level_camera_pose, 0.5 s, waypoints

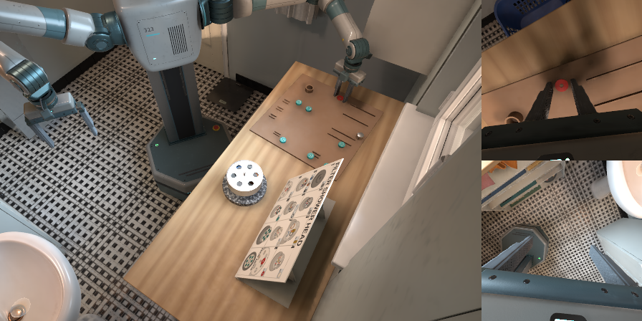R -565 837 643, 0 100 0, -94 0 -35, 128. L 446 1067 1043, 0 100 0, 65 0 -76, 41. Base. Camera 1088, -1 84 55, 100 1 0
R359709411500600500406500465128 L611767511500600500565500424041 B500500500

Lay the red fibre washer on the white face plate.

L611766511500600500564500423019
